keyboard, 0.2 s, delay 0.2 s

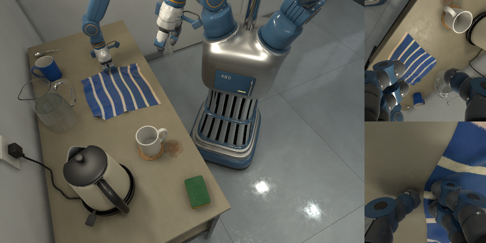R -395 761 847, 0 100 -1, 46 0 -89, 11, tips 0 -17 116, 15 16 118, -15 16 118. L -69 438 584, -29 95 -11, -30 -20 -93, 46, tips 0 35 116, 16 -34 117, -15 -33 118. Camera 1584, -3 83 56, 100 4 0

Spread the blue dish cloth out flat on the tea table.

R> d2 r37 s10 e2 z15 thumb 0 -10 0 index -1 9 -1 middle 0 9 -1 L> x1
